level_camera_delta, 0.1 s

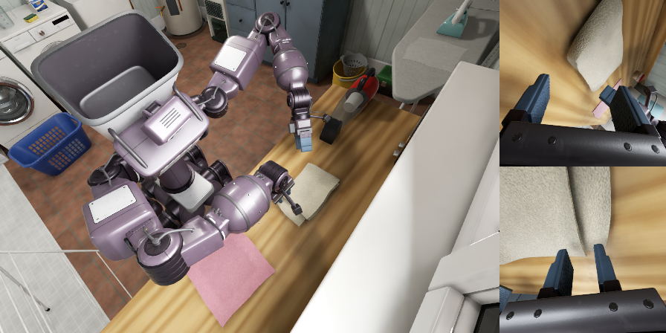R 31 769 400, 15 98 15, -73 22 -65, 30. L 125 734 574, 7 71 -70, 7 -71 -70, 80. Camera 820, -9 82 56, 99 11 0

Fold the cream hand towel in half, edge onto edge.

R500500500500500500500 L500500500
